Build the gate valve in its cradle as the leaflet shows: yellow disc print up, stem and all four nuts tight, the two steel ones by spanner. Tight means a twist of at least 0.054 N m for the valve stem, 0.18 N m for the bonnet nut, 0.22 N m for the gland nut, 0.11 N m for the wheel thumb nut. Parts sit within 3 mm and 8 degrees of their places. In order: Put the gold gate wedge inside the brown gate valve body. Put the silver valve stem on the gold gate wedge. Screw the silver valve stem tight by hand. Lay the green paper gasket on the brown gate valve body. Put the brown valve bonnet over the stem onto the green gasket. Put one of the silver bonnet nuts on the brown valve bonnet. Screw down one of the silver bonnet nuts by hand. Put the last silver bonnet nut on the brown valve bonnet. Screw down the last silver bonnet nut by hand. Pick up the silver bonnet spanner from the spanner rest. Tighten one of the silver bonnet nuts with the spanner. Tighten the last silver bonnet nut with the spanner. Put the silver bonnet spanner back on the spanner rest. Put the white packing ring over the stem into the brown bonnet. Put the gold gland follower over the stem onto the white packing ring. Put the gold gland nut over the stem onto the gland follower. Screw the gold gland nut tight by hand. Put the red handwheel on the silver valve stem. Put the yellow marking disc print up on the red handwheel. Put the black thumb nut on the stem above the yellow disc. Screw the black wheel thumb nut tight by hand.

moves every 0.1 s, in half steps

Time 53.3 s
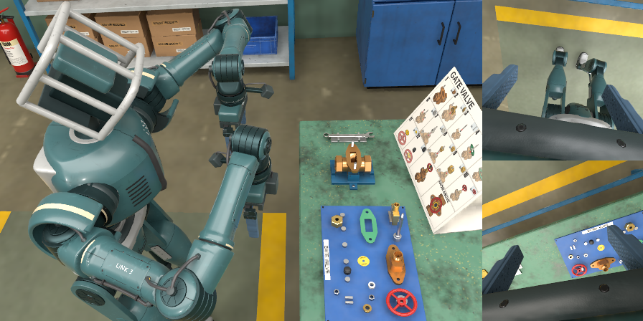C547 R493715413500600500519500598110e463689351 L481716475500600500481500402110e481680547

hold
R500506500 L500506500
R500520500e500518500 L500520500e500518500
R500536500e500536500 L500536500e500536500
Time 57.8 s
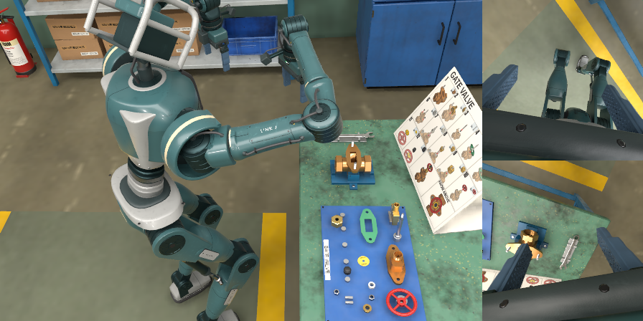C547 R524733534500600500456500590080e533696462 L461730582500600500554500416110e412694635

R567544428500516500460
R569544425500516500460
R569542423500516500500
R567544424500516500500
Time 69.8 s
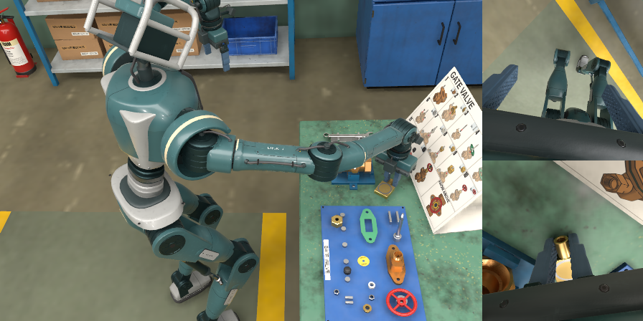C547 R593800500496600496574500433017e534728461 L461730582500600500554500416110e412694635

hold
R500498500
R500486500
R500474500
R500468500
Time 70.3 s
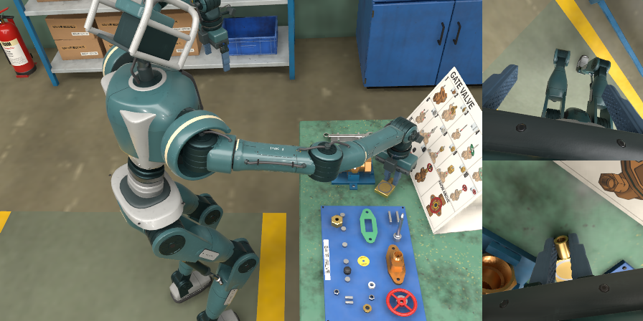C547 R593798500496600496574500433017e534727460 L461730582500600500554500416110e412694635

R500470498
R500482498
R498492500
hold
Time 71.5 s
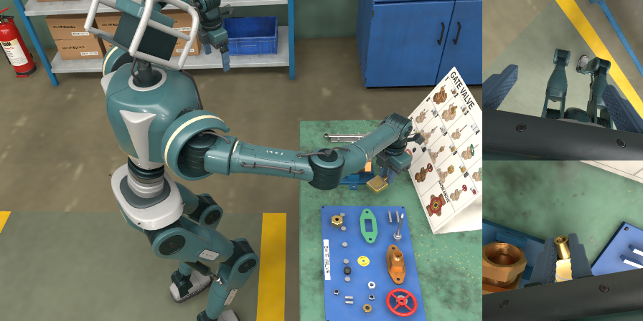C547 R587792496496600497551500414017e534722449 L461730582500600500554500416110e412694635

R467504481500536500500
R467504481500536500500
R465506481500536502500
R467506483498536502500
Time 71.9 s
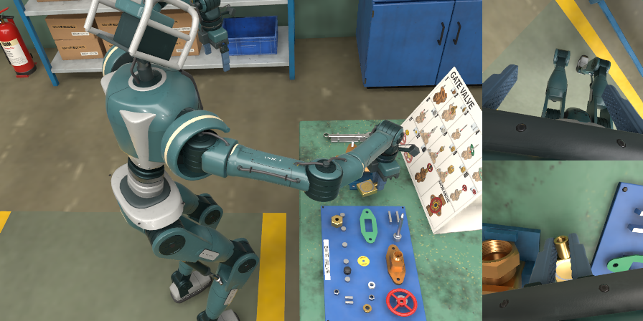C547 R580793492496600499526500403017e531722440 L461730582500600500554500416110e412694635

R469504483498536500500
R467502481500536500500
R467504481500534500500
R478516487500524500500
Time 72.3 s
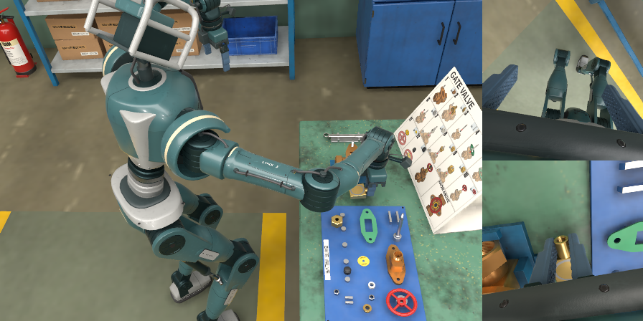C547 R574795488496600500499500400017e528722432 L461730582500600500554500416110e412694635

R488526492500514502500
R496526496
R500518500500502500515
R500508500500500500513
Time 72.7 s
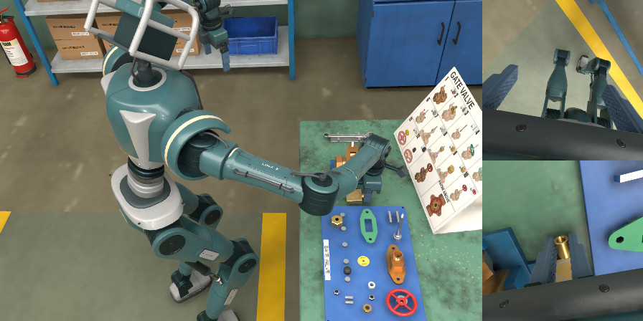C547 R572800487496600500492500400019e528724432 L461730582500600500554500416110e412694635

R498502500
hold
R500500500500500502500
R502498500501500514500
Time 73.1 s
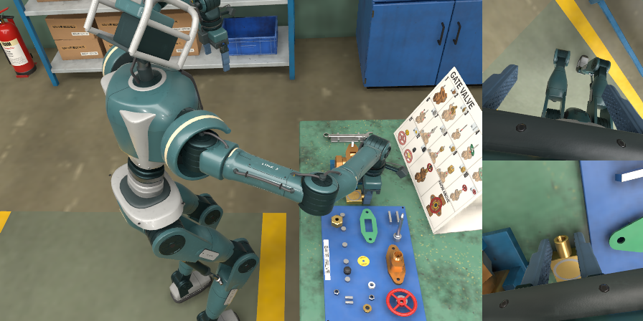C547 R572800487495600500492499400030e528724432 L461730582500600500554500416110e412694635

R502496500503500528500
R502496502503500534500
R502494502503500534500
R504494502503500534500
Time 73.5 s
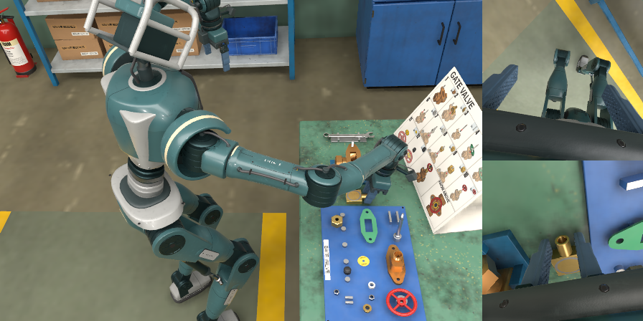C547 R572799487472596502492500400030e531726441 L461730582500600500554500416110e412694635

R504494500503500534500
R504496500503500532500
R504496500503500530500
R502496500503500520500
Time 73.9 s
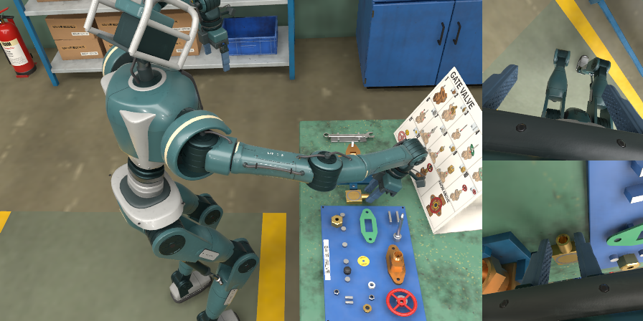C547 R573798487450586504492500400030e534730458 L461730582500600500554500416110e412694635

R500498500500500508500
hold
hold
R500508498
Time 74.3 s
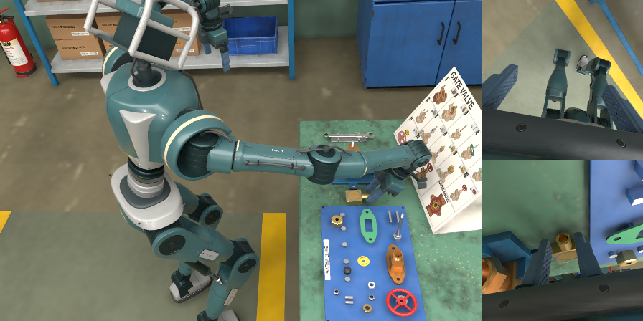C547 R573798488447584504493500400030e534731462 L461730582500600500554500416110e412694635

R498512498500500500500
R498510498500500502470
hold
hold
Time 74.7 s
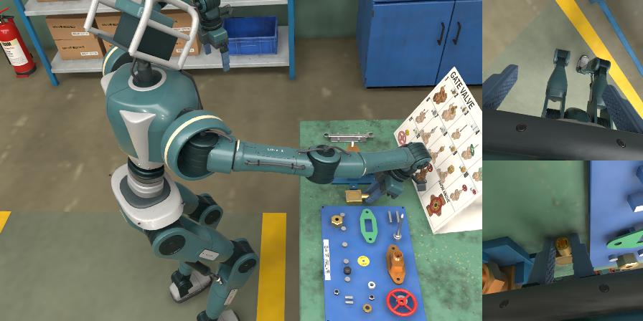C547 R573800487446584504492500400017e533732463 L461730582500600500554500416110e412694635

hold
hold
hold
R500492500
R500480500
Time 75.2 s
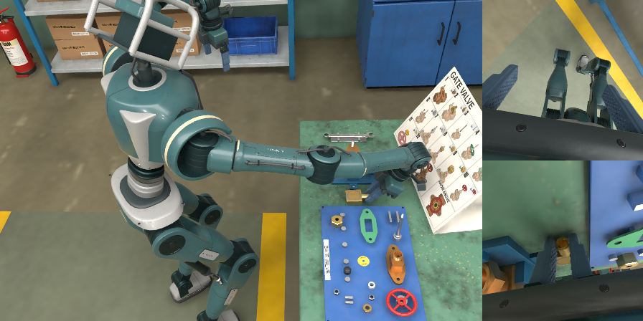C547 R573799487446584504493500400017e533732463 L461730582500600500554500416110e412694635

R500468500
R500466500
R500474500
hold
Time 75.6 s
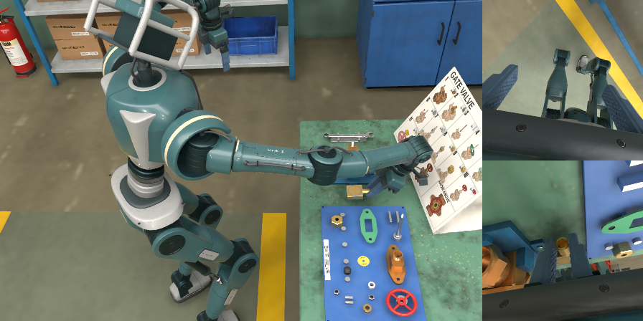C547 R573794487446584504493500400017e534729459 L461730582500600500554500416110e412694635

hold
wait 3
R498496502
hold
hold
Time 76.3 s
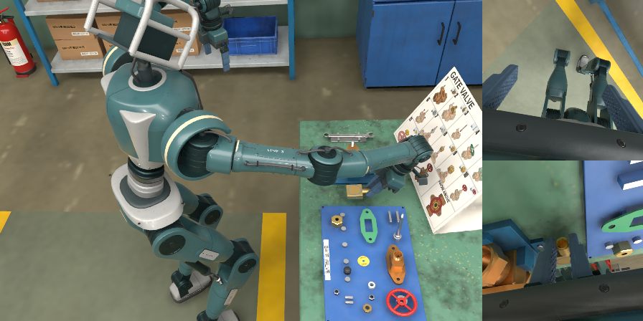C547 R573793487446584504493500400017e534729459 L461730582500600500554500416110e412694635

hold
R500480500500500494500
R502462500498500486500
R506448498497500476500
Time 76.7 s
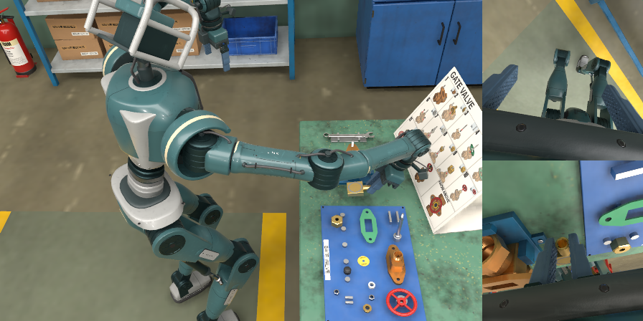C547 R573788487453588503493499400017e534726453 L461730582500600500554500416110e412694635

R506442498499500470500
R506438500499500466500
R506438500497500464500
R506438500497500464500
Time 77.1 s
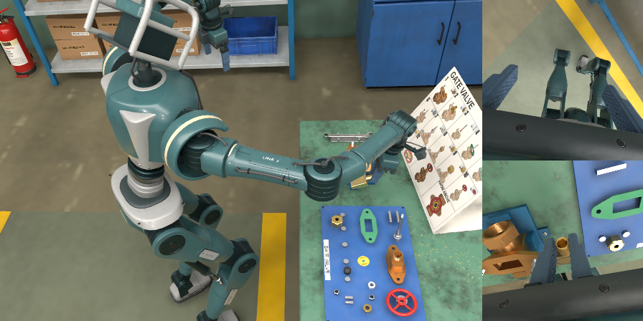C547 R575776487479598501493500400017e531718438 L461730582500600500554500416110e412694635

R508436500497500466500
R510436502497500466500
R510438502497500464500e483470469
R508440504499500464500
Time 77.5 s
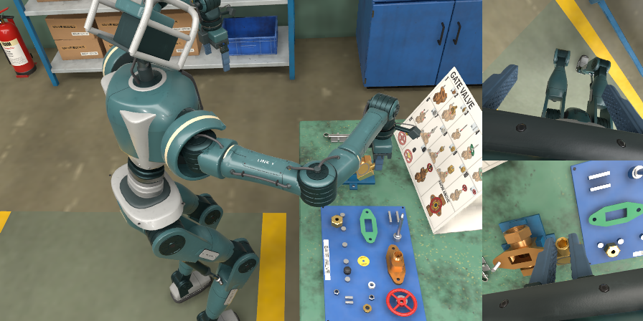C547 R577762487507600499493500400017e527712429 L461730582500600500554500416110e412694635

R504444506499500466500
R501458514497500466500
R497474522495500466500
R489490532495500466500
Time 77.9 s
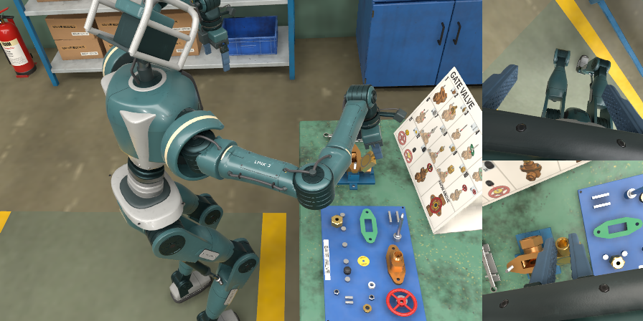C547 R577755491533594497492499400017e525709426 L461730582500600500554500416110e412694635

R481500541497500464500
R478508549499500464500
R476510553499500464500
R474512553497500464500
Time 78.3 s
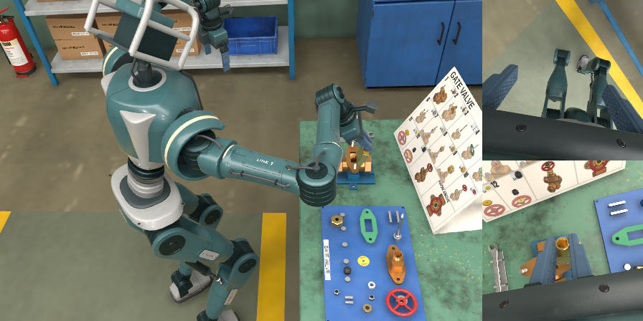C547 R572757501558582496492500400017e527710429 L461730582500600500554500416110e412694635

R474510551497500464500
R476508549497500464500
R480508547497500464500
R483518539497500472500
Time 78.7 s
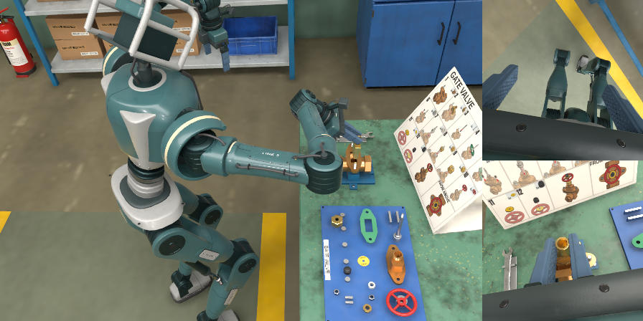C547 R567759512577563494492500400017e531713439 L461730582500600500554500416110e412694635

R487526528499500480500e514512544
R493526514500500490500
R498520504
R500512500
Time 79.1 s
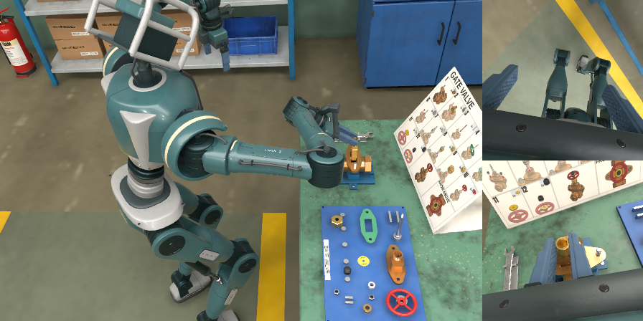C547 R566764515581558494492500400017e533716445 L461730582500600500554500416110e412694635

hold
R500498500
R500496500500500498500
hold
hold
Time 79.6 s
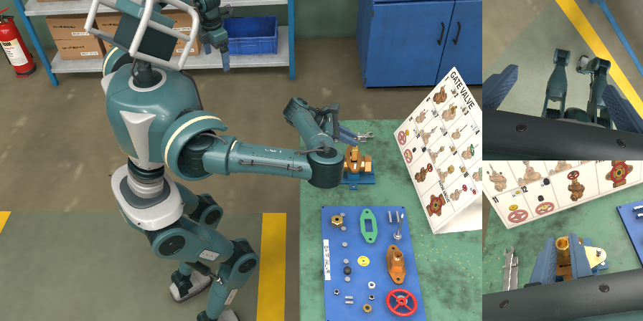C547 R566764515581558494492500400017e533716445 L461730582500600500554500416110e412694635

R500500500
R500502498
R500516498
R500532500
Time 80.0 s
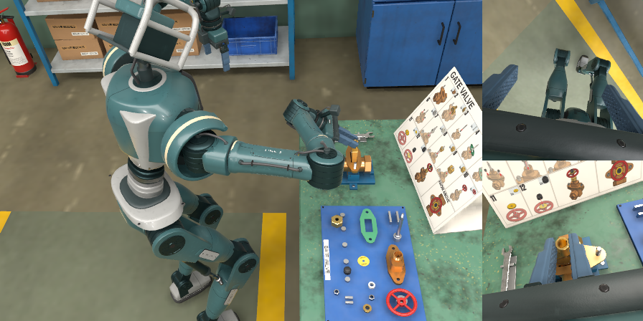C547 R566767514581558494492500400017e533717445 L461730582500600500554500416110e412694635

R500546502
R500550500
R500544500
R500534500
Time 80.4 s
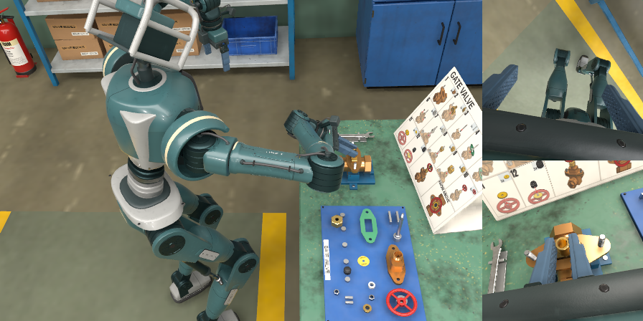C547 R567777514581558494492500400017e533722447 L461730582500600500554500416110e412694635

R498522500
R500510500
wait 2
R500498500
hold
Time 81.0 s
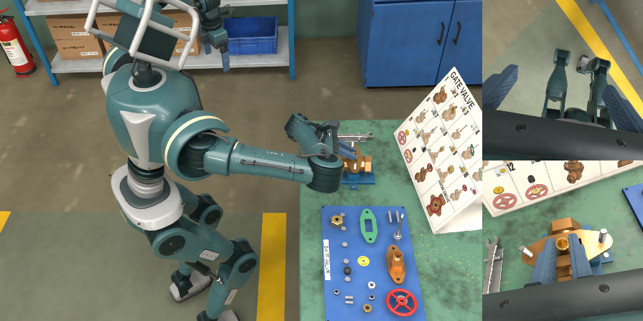C547 R567780514581558494492500400017e533723448 L461730582500600500554500416110e412694635

R500500500500500500515
hold
hold
hold
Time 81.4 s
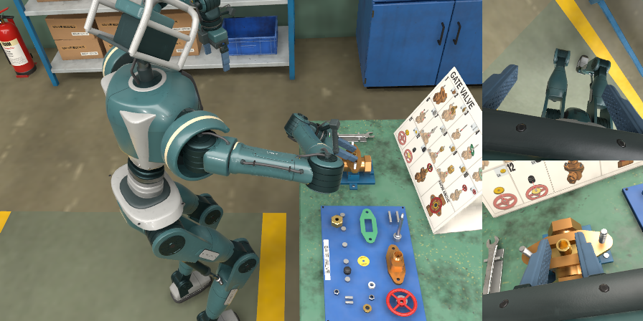C547 R567780514581558494492500400032e533723448 L461730582500600500554500416110e412694635

hold
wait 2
R500482500500494502500
R500466498500488508500
R502464492501480514500e488464450
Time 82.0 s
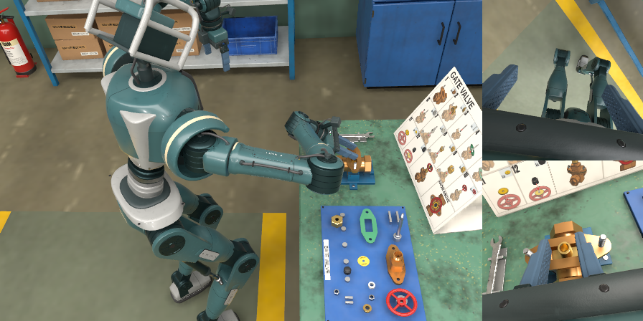C547 R567776514580560498497500400032e533721444 L461730582500600500554500416110e412694635

R505472482499472516494
R509482470499470518500
R513490460497470520500
R514492455497468518500
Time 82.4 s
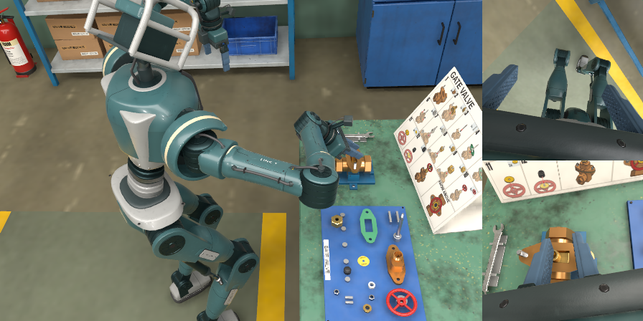C547 R569772508570570512518500402026e527715428 L461730582500600500554500416110e412694635

R514492455497468518500
R514492455495470518500
R514492455493470518500
R514492453493468518500
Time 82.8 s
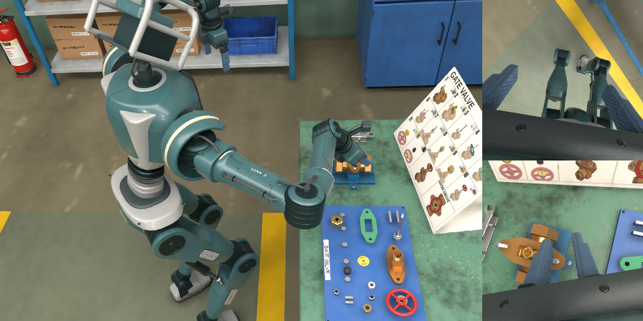C547 R572770499555580524540500408026e518713415 L461730582500600500554500416110e412694635

R514492453493468516500
R512494454491470516500
R512492452489470516500
R514490451487468514500
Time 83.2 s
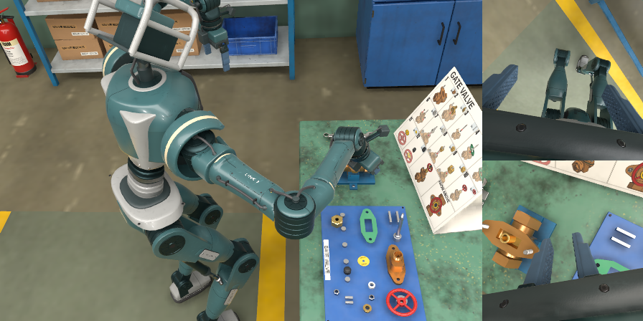C547 R575768488539587529560500420026e512713409 L461730582500600500554500416110e412694635

R514488451487468514500
R512490450487468514500
R512492448486468512500
R512492448484468511500
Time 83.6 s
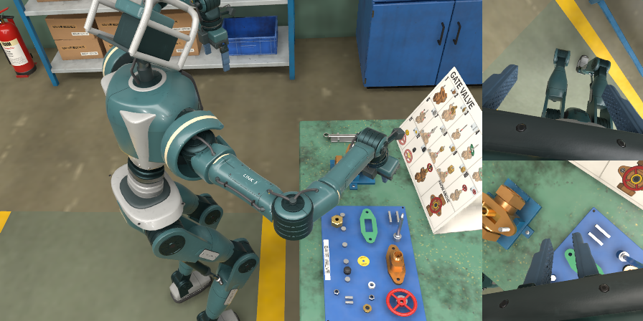C547 R578766478523593528577500436026e512713409 L461730582500600500554500416110e412694635

R512492450484470511500
R514490449484470511500e513486516
R514490447482468511500
R516490445482468509500
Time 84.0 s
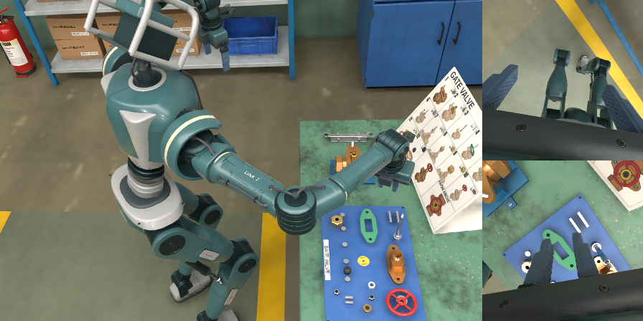C547 R581764466509597520590500456026e514710411 L461730582500600500554500416110e412694635

R516492445482470507500
R516490445480470507500
R518490447480468505500
R518496447482470503500
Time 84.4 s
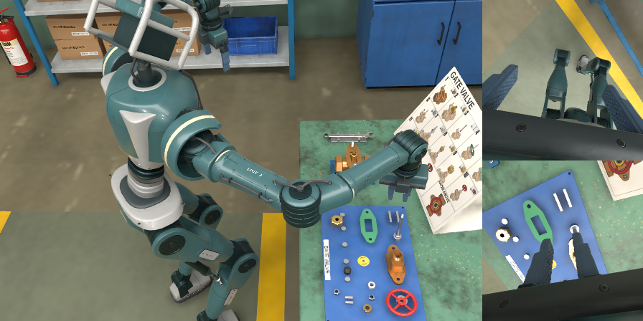C547 R584762455502600508598500478026e517709415 L461730582500600500554500416110e412694635

R514504451482474503500
R509518470488482502500
R502528490
R500522500
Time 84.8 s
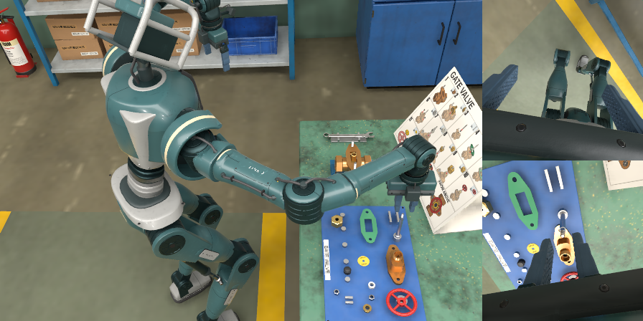C547 R586765448500600500600500492026e519710416 L461730582500600500554500416110e412694635

hold
hold
hold
R500516500500504500500
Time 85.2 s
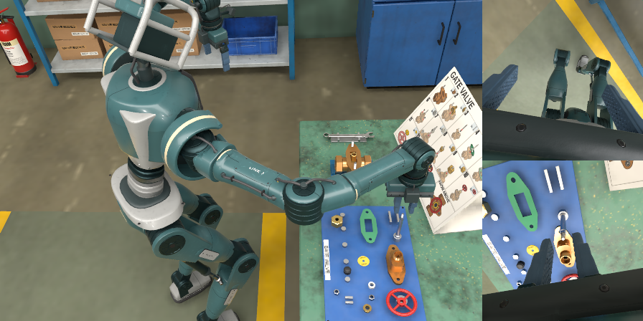C547 R586767448500600500600500491026e519710416 L461730582500600500554500416110e412694635

R500534498
R500546498500504500500
R502550500
R500542500
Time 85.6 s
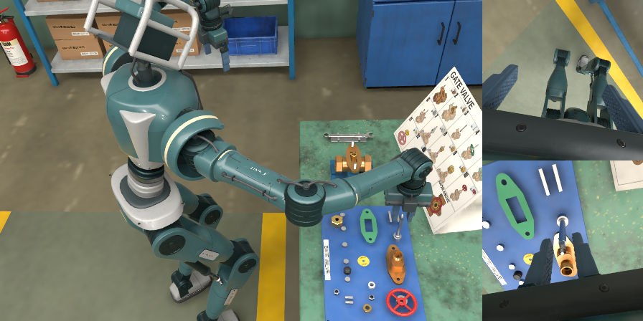C547 R587776448499600500599500488026e519712416 L461730582500600500554500416110e412694635

R500528500
R500512500
hold
R500500500
R500500500500500500474
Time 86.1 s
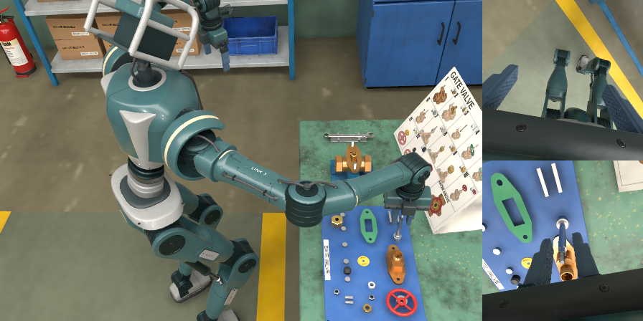C547 R587779448500600500599500489026e519713417 L461730582500600500554500416110e412694635

hold
hold
hold
hold
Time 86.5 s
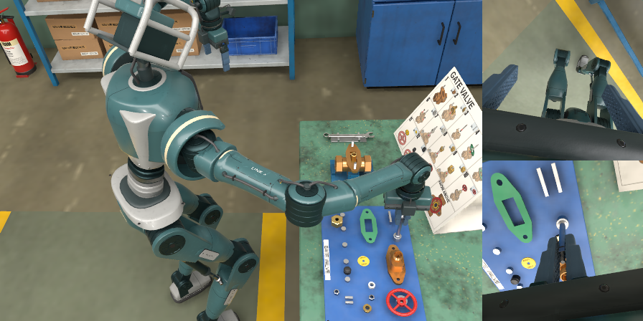C547 R587779448500600500599500488009e519713417 L461730582500600500554500416110e412694635

hold
R500494500
R500480502
R500472502
R500472500
